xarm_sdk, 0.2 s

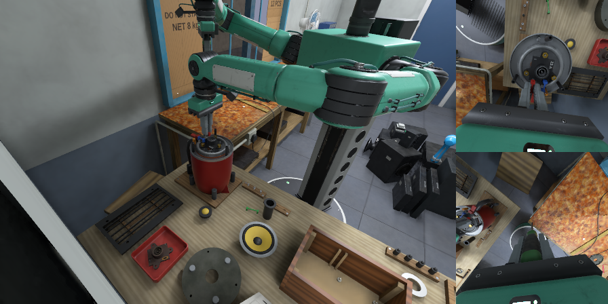R 499 -296 401, 0 0 -100, -26 -97 0, 29. L 609 -45 232, 0 0 -100, 91 41 0, 9. Base. Camera 837 516 602, -39 -69 -61, -88 46 4
right.set_servo_cartesian([498.7, -296.1, 401.5, 179.7, 0.1, -14.8])
right.set_gripper_position(224)
left.set_servo_cartesian([609.4, -45.3, 231.9, 179.9, 0.1, 114.0])
left.set_gripper_position(67)
base.move(0.0, 0.0, 0.0)

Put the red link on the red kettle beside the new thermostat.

right.set_servo_cartesian([498.7, -296.1, 401.7, 179.7, 0.1, -14.8])
right.set_gripper_position(0)
left.set_servo_cartesian([609.2, -45.9, 226.9, 179.9, 0.1, 114.2])
left.set_gripper_position(0)
base.move(0.0, -0.1, 0.0)
